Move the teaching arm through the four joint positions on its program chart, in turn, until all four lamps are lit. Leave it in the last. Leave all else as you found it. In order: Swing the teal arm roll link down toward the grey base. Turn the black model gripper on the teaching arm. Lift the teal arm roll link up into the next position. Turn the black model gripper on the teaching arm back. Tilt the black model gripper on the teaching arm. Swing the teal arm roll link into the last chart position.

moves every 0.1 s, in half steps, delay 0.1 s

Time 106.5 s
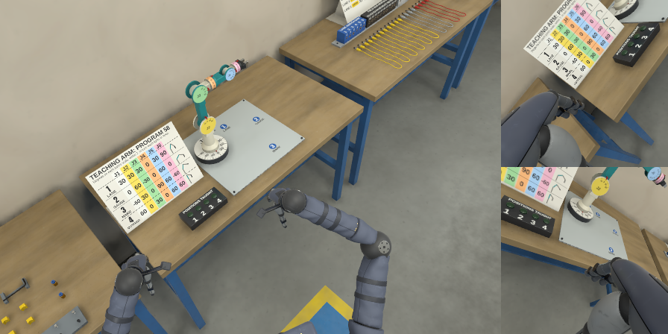C550 R495788434500600500464500593096t515488623i521606624m504606625r487607622l472604602e571780392 L386788379500600500536500407096t515512623i521394624m504394625r487393622l472396602e371787295

hold
Lm500502500
Li498500500m500519499r500511501l500502501
Li496500500m500544485r500542494l502524507
Li495500500m501555462r502564467l506554496
Lm502542456r503551448l507561468
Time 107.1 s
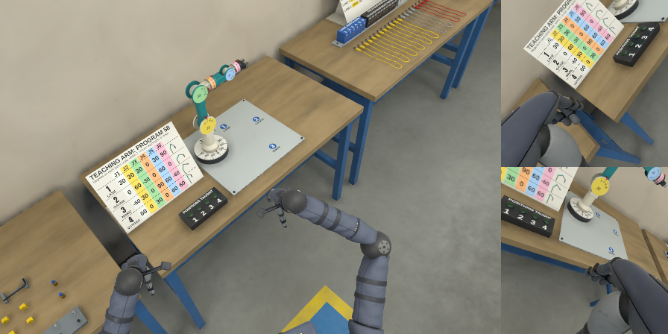C550 R495788434500600500464500593096t515488623i521606624m504606625r487607622l472604602e571780392 L386788379500600500536500407081t515512623i517394624m504438610r488437614l474422609e371787295

Li498500500m502518468r502524456l504538454
Lm501504487r501504479l502512463
Lm501501494l500500483
Lm500500496r500499495l501500494
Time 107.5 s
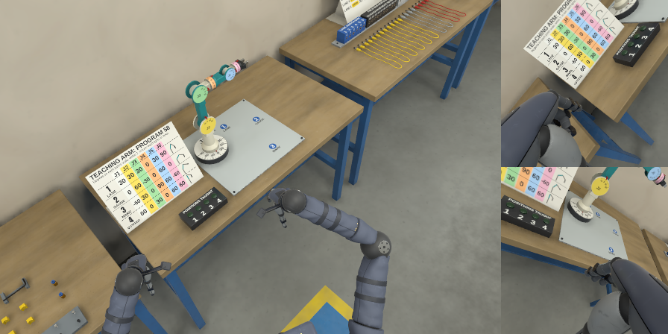C550 R495788434500600500464500593096t515488623i521606624m504606625r487607622l472604602e571780392 L386788379500600500536500407072t515512623i516395624m506456578r490461571l479461562e371787295

Rm500498500
Ri498500500m500481499r500489501l500498501 Lr500500498
Ri496500500m500456485r500458494l502476507 Lr500500499
Ri495500500m502445462r502437467l506446496
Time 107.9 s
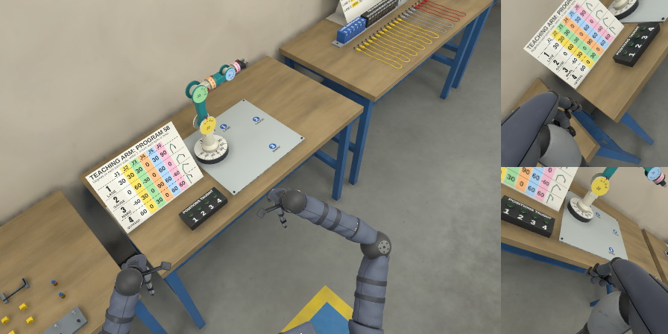C550 R495788434500600500464500593092t515488623i519606624m504584623r487591622l472598605e571780392 L386788379500600500536500407072t515512623i516395624m506456575r490460567l479461559e371787295

Rm502458456r503449447l507439468
Ri498500500m502482468r502476456l505461455
Rr501496479l501489465
Rm500499494l500501483
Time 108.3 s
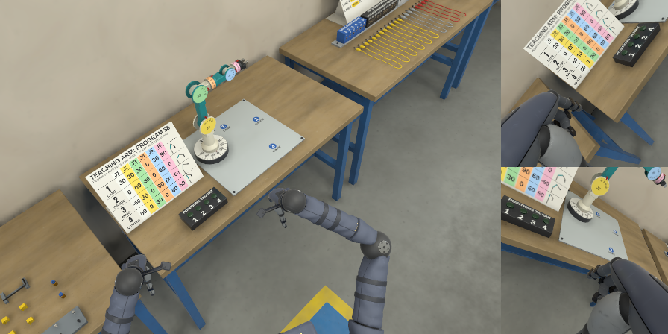C550 R495788434500600500464500593072t515488623i516605624m506544578r490540571l478538566e571780392 L386788379500600500536500407072t515512623i516395624m506456575r490460566l479461559e371787295

Rm500500496r500500498
R500498500r500501496l501500497 L500498500
R500494500e500494500 L500494500e500494500
R500486500r500500498e500486500 L500486500e500486500
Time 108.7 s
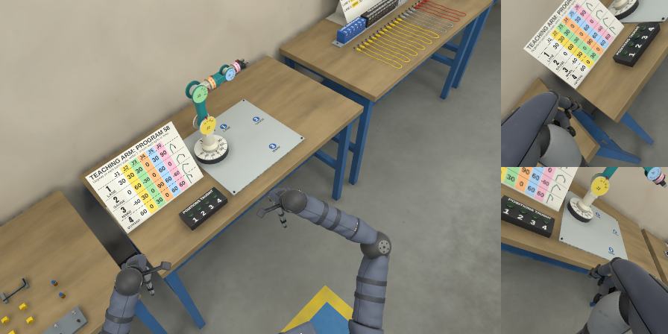C550 R495787434500600500464500593072t515488623i516605624m506544575r490540567l479539560e570780392 L386787379500600500536500407072t515512623i516395624m506456575r490460566l479461559e371787296

R500480498r500500499e500480500 L500478498e500478500
R500474498e500474500 L500474498e500474500
R500468500e500466500 L500468500e500468500
R500460500e500462500 L500462500e500462500
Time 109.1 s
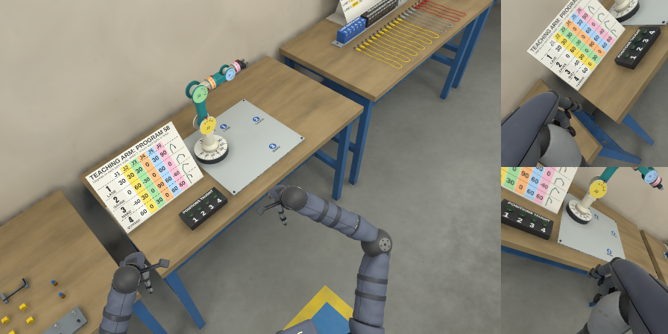C550 R494782434500600500464500593072t515488623i516605624m506544575r490540566l479539560e570774392 L386781379500600500536500407072t515512623i516395624m506456575r490460566l479461559e371781296

R500456500e498458500 L502456500e502458502
R500452500e496456500 L502450500e503456504
R500452500e498456500 L500452500e502456502
R500454500e500456500 L500454500e500456500
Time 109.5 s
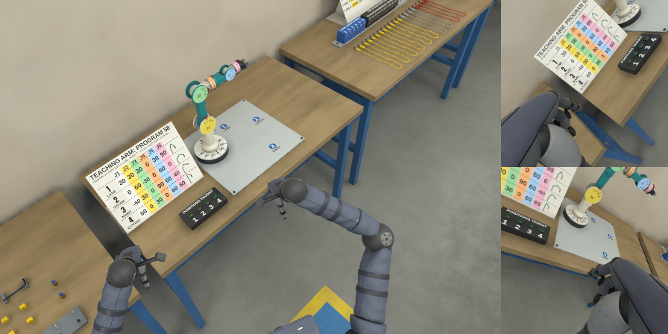C550 R494771434500600500464500593072t515488623i516605624m506544575r490540566l479539560e570765392 L386771379500600500536500407072t515512623i516394624m506456575r490460566l479461559e372771296

R500454500e500456500 L500456500e500456500
R500458500e500458500 L500458500e500456500
R500460500e502458500 L500458500e500458500
R502460500e502458500 L500458498e500458500
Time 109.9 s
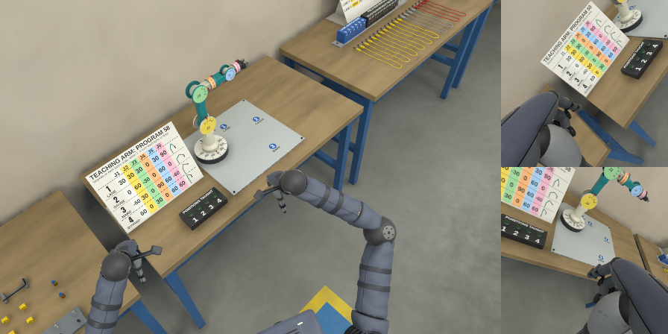C550 R494762434500600500464500593072t515488623i516605624m506544575r490540566l479539560e570755392 L386762379500600500536500407072t515512623i516394624m506456575r490460566l479461559e372762296

R502456498e500458500 L500458500e500458500
R500458498e500460500 L500460500e500458500
R500458500e500458500 L502458500e500458500
R500460500e500458500 L500458500e500458500
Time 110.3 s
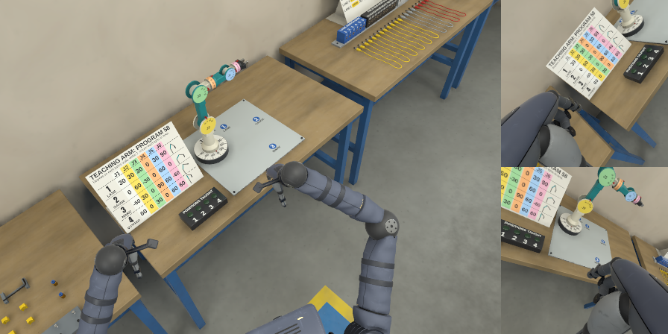C550 R495753434500600500464500593072t515488623i516605624m506544575r490540566l479539560e570746392 L386753379500600500536500407072t515512623i516394624m506456575r490460566l479461559e372753296

R500458500e500458500 L500456500e500458500
R500458500e500458500 L500458498e500458500
R500458500e500458500 L502460498e500460500
R500460500e500460500 L500462500e500460500
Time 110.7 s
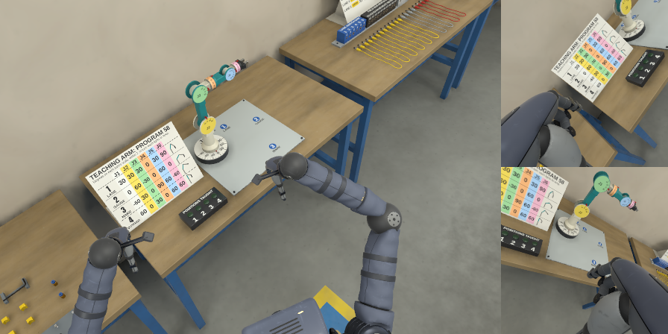C550 R495745434500600500464500593072t515488623i516605624m506544575r490540566l479539560e570739392 L386745379500600500536500407072t515512623i516394624m506456575r490460566l479461559e372746296

R500460500e500460500 L500460500e500460500
R500458500e500458500 L500456500e500458500
R500458500e500458500 L500458500e500458500
R500458498e500460500 L500460500e500458500
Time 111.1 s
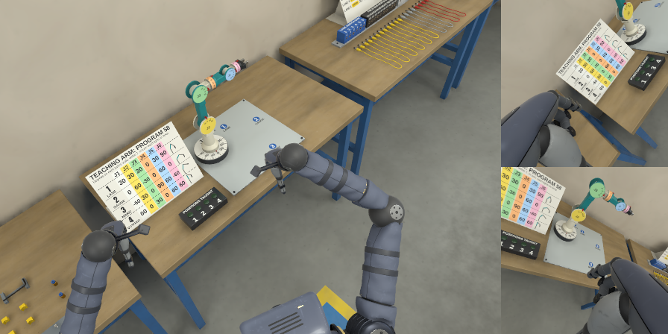C550 R494735434500600500464500593072t515488623i516605624m506544575r490540566l479539560e570728392 L386735379500600500536500407072t515512623i516394624m506456575r490460566l479461559e372735296

R500460498e500460500 L500460500e500460500
R500462500e502460500 L500460500e500460500
R500458500e500458500 L500458500e500458500
R502458500e500458500 L500458500e500458500
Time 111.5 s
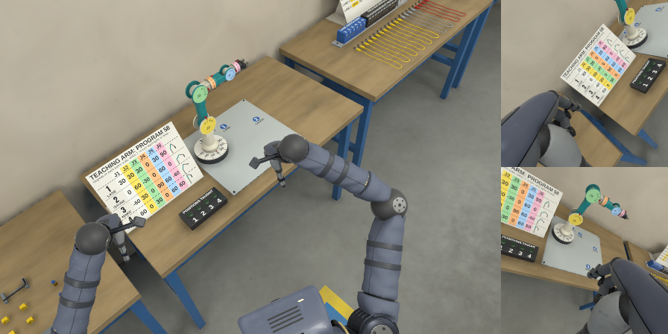C550 R494726434500600500464500593072t515488623i516605624m506544575r490540566l479539560e570719392 L386726379500600500536500407072t515512623i516394624m506456575r490460566l479461559e372726296

R500456500e500458500 L502456498e500458500
R500456500e500458500 L502456498e500458500
R500460500e500458500 L500460500e500458500
R500460500e500460500 L500460500e500460500
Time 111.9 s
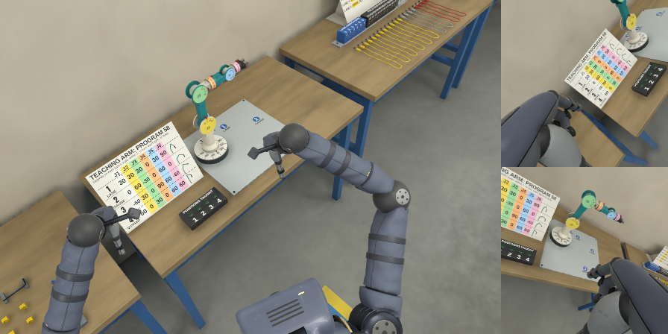C550 R494717434500600500464500593072t515488623i516605624m506544575r490540566l479539560e570710392 L386717379500600500536500407072t515512623i516394624m506456575r490460566l479461559e372717296

R500458500e500460500 L500458500e500460500
R500458500e500460500 L500458500e500460500
R500460498e502460500 L500460500e500460500
R500460498e502460500 L500460500e500460500
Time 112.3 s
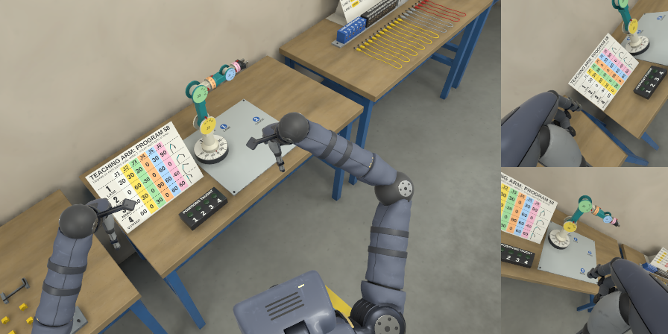C550 R494708434500600500464500593072t515488623i516605624m506544575r490540566l479539560e570701392 L386708379500600500536500407072t515512623i516394624m506456575r490460566l479461559e372708296

R502458500e500460500 L500458500e500458500
R502460500e500460500 L500460500e500460500
R500462500e500460500 L500462500e500462500
R500462500e500460500 L500462498e498462498
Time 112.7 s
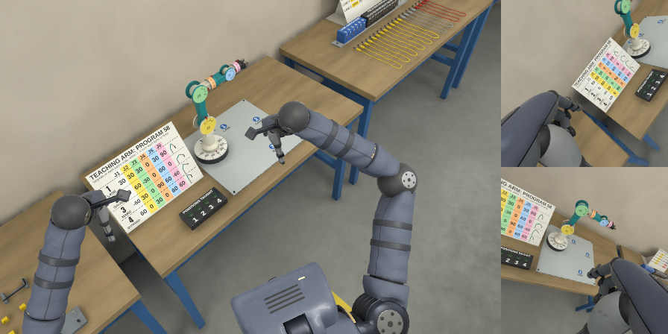C550 R495700434500600500464500593072t515488623i516605624m506544575r490540566l479539560e570693392 L386699379500600500536500407072t515512623i516394624m506456575r490460566l479461559e372699296

R500460500e500460500 L500460498e500460498
R500460500e500462500 L500460500e500460500
R500464500e502464500 L502464500e498462500
R500472500e506466503 L502472500e497466496
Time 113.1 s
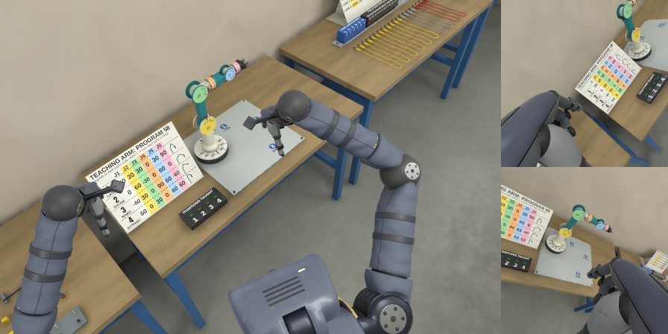C550 R494691434500600500464500593072t515488623i516605624m506544575r490540566l479539560e570684392 L386691379500600500536500407072t515512623i516394624m506456575r490460566l479461559e372691296

R500480500e506474501 L500480500e497474496
R500486500e502484500 L498486500e498484498
R500492500 L498492500
L500496500
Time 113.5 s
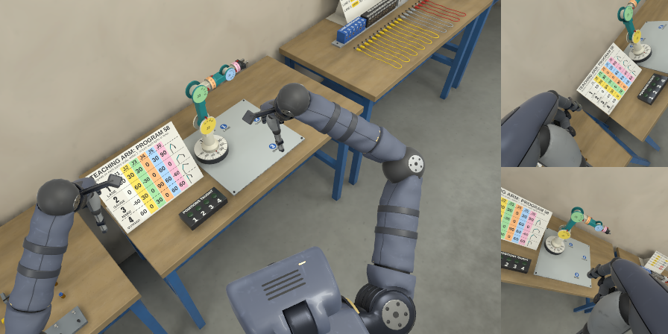C550 R495688434500600500464500593072t515488623i516605624m506544575r490540566l479539560e571681392 L386688379500600500536500407072t515512623i516394624m506456575r490460566l479461559e371687295

hold
hold
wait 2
L503504504
L508516515500500498500
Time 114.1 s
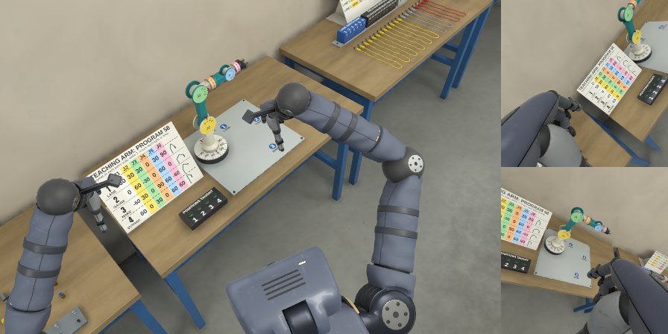C550 R494688434500600500464500593072t515488623i516605624m506544575r490540566l479539560e570681392 L386688379500600500536500407072t515512623i516394624m506456575r490460566l479461559e371687296

L513530526502502496500e494520517
L520542535503502494500e493530525
L525552539503502492500e492538529
L531560544505502491500e492544531
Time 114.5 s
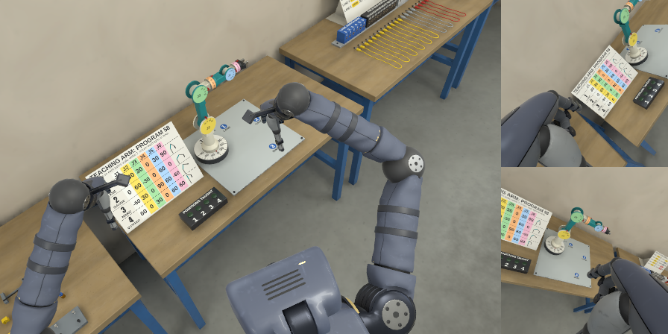C550 R494688434500600500464500593072t515488623i516605624m506544575r490540566l479539560e571681392 L390697386504600502535500406072t515512623i515394624m506456575r490460566l479461559e370693300

L537568545506504487500e492552531
L541574541506504485500e492558529
L542574537506502483500e493560523
L542574533506500483500e495568524
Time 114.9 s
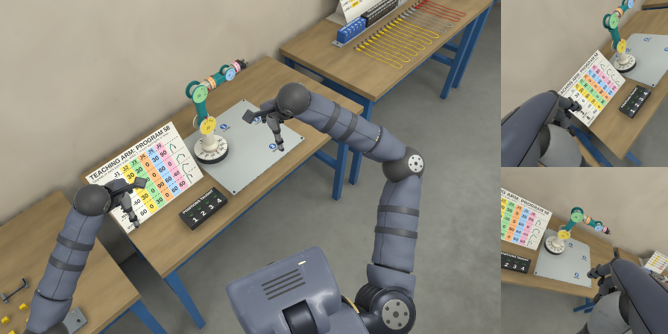C550 R494688434500600500464500593072t515488623i516605624m506544575r490540566l479539560e571680392 L399712395515599506533500406072t515512623i515394624m506456575r490460566l479461559e368705307

L543572529508500481500e498568520
L541566523508500481500e497566510
R500498498 L536558517506500481500e499560510
L533550512504500482500e501554504
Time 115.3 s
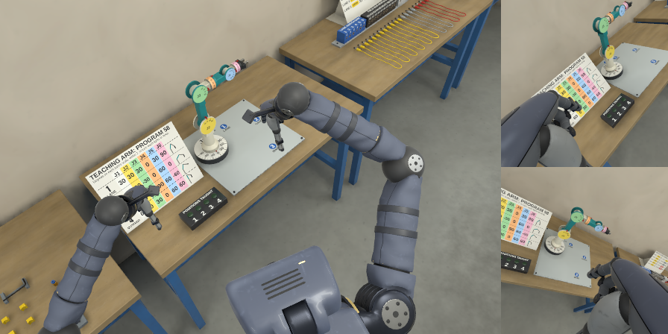C550 R494688434500600500464500593072t515488623i516605624m506544575r490540566l479539560e571680392 L408727401529595511533501406072t515512623i515394624m506456575r490460566l479461559e368719310

L527540507504498484500e502548502
L522530505506498487500e504538502
L516522502503498490500e500528496
L508512501e500512498
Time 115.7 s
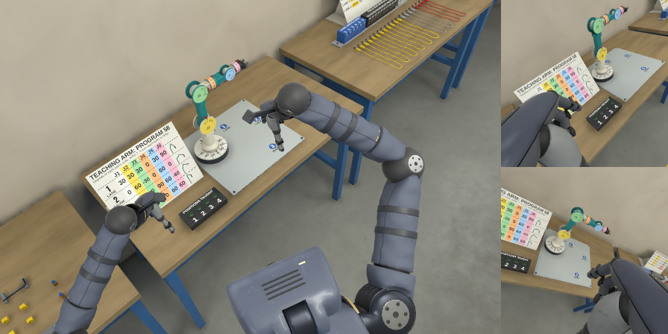C550 R494688434500600500464500593072t515488623i516605624m506544575r490540566l479539560e571680392 L413733402538592514534500406072t515512623i515394624m506456575r490460566l479461559e368727310

L502504500500500498500e502506502
L500500500
hold
hold
hold
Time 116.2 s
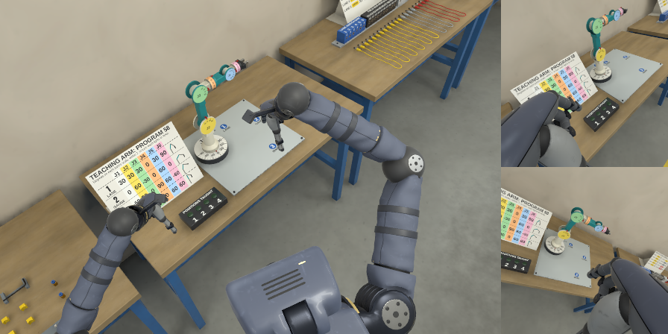C550 R494688434500600500464500593072t515488623i516605624m506544575r490540566l479539560e571680392 L414734402538591514534500406072t515512623i515394624m506456575r490460566l479461559e368728310

R496502500500498502500
R486508496497498506500
R475514493495496509500
R463520489492492513500
R454526484490490517500e497514508
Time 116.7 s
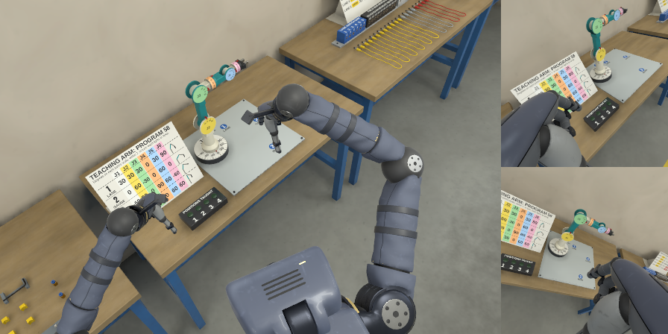C550 R490690433495600497462501592072t515488623i516605624m506544575r490540566l479539560e570683393 L414734402538591514534500406072t515512623i515394624m506456575r490460566l479461559e368728310

R444530479485490520500e495514507
R437532472481490524500e490520513
R430532465478488528500e490528515
R425534456474488533500e492532515
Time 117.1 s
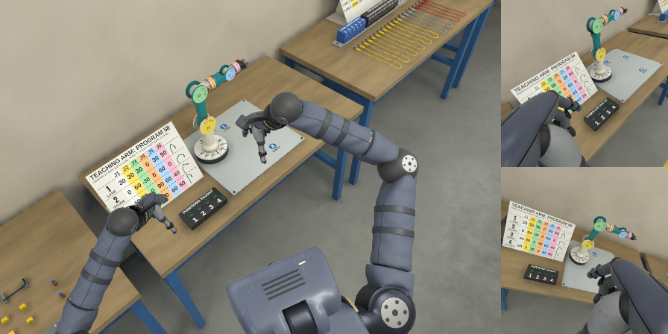C550 R477696427480597485454505589072t515488623i516605624m506544575r490540566l479539560e568687396 L414734402538591514534500406072t515512623i515394624m506456575r490460566l479461559e368728310

R422534448467490536500e492536517
R421528440461490539500e490540519
R420522432455490541500e490542517
R422514428448494544500e490548517
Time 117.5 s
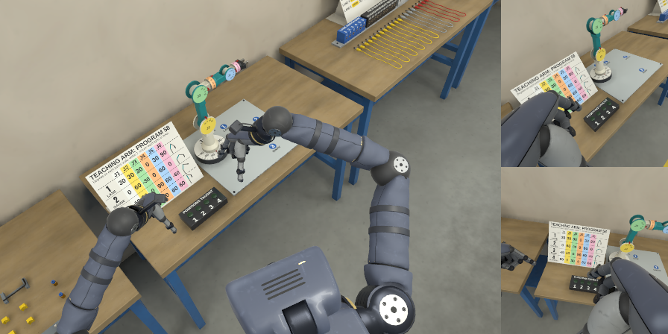C550 R459703414458581459445513582072t515488623i515605624m506544575r490540566l479539560e566695399 L414734402538591514534500406072t515512623i515394624m506456575r490460566l479461559e368728310

R428504427440496545500e490554517
R434494427432498544500e492558515
R444486435424500543500e486560514
R452476446418504542500e488568513
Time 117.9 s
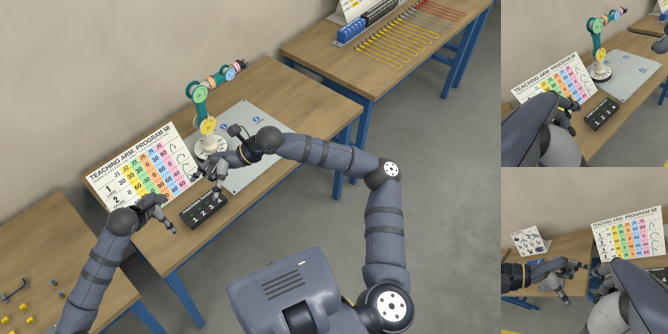C550 R443701398440538430436530571072t515488623i515605624m506544575r490540566l479539560e563706403 L414734402538591514534500406072t515512623i515394624m506456575r490460566l479461559e368728310

R463472459410506541500e491566509
R473468476405508539500
R482466500395512533500
R489458527382512528500
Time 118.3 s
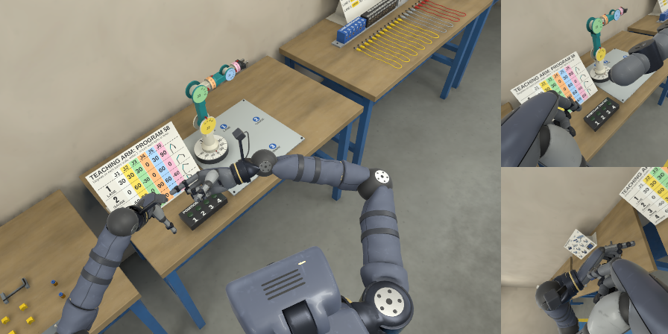C550 R435692391434470431428551547072t515488623i515605624m506544575r490540566l479539560e561721404 L414734402538591514534500406072t515512623i515394624m506456575r490460566l479461559e368728310

R498452552373510520500
R502452567373504515500
R505460573375500513500
R507476575377498515500
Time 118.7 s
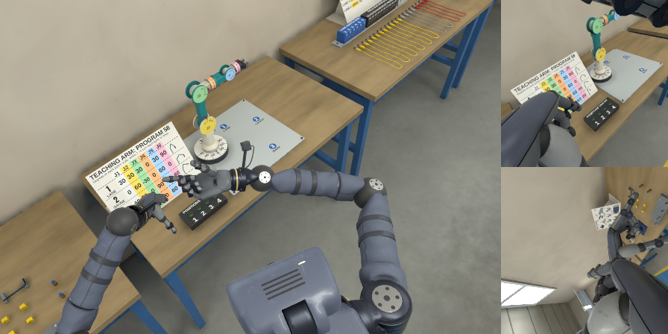C550 R435680404439421490421561496072t515488623i515605624m506544575r490540566l479539560e559726404 L414734402538591514534500406072t515512623i515394624m506456575r490460566l479461559e368728310

R507492573379496517500
R508510569379494517500e490504501
R506524563379494519500e494496501
R507534555380496521500e496504500
